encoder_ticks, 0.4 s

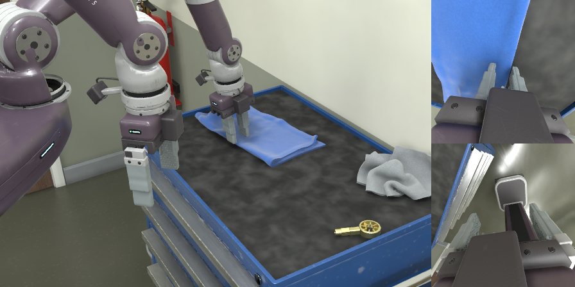R joints -42 31 -1 114 0 36 41, 345 64 225, 0 0 -100, 0 -100 0, 94. L joints 55 59 14 85 2 15 -93, 323 567 29, 7 9 -99, -59 -80 -12, 28. Torso joints 930. Camera 685 -619 708, -29 82 -49, 95 30 -6
1576,2403,2039,3345,2048,2454,2520,94,2678,2719,2202,3019,2067,2223,989,28,930

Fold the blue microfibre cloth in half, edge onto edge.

1576,2403,2039,3345,2048,2454,2520,94,2680,2734,2207,3010,2077,2213,977,29,930
